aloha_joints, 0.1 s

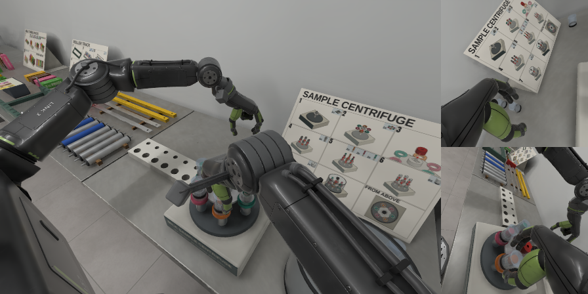R joints 115 57 -92 125 109 -59 3, 368 -104 182, 3 2 -100, 39 92 3, 48, tips 15 15 124, 23 78 125, 6 78 125, -10 40 65, -22 40 58. L joints 111 16 -109 62 111 -52 4, 634 25 158, 0 0 -100, -77 64 0, 48, tips 15 -15 124, 24 -79 125, 6 -79 125, -10 -40 66, -22 -40 59. Torso joints 328. Base. Camera 164 -307 550, 57 54 -62, 67 -74 -3
[1.933, 0.279, -1.899, 1.082, 1.943, -0.900, 0.063, 0.50, 0.015, -0.015, 0.124, 0.024, -0.079, 0.125, 0.006, -0.079, 0.125, -0.010, -0.040, 0.066, -0.022, -0.040, 0.059, 2.007, 0.992, -1.609, 2.185, 1.900, -1.022, 0.045, 0.50, 0.015, 0.015, 0.124, 0.023, 0.078, 0.125, 0.006, 0.078, 0.125, -0.010, 0.040, 0.065, -0.022, 0.040, 0.058, 0.328, 0.000, 0.000, 0.000]

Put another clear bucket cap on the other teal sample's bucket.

[1.932, 0.279, -1.899, 1.083, 1.943, -0.900, 0.063, 0.50, 0.015, -0.016, 0.124, 0.024, -0.079, 0.125, 0.006, -0.079, 0.125, -0.010, -0.040, 0.065, -0.022, -0.040, 0.059, 2.031, 0.979, -1.581, 2.158, 1.940, -1.058, 0.042, 0.50, 0.015, 0.015, 0.124, 0.023, 0.078, 0.125, 0.006, 0.079, 0.125, -0.010, 0.040, 0.066, -0.021, 0.039, 0.059, 0.328, 0.000, 0.000, 0.000]
